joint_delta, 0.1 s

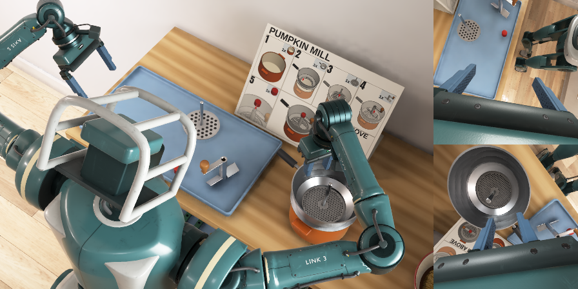R joints 106 51 -91 101 -78 100 -6, 455 -243 225, 0 0 -100, -84 55 0, 42. L joints 118 90 -89 114 -52 99 129, 322 332 286, 4 -50 -87, -100 -8 0, 109. Torso joints 395. Base. Camera -339 -432 1393, 50 30 -82, 56 -83 3

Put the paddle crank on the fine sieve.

R498453501516509486656500 B500500500
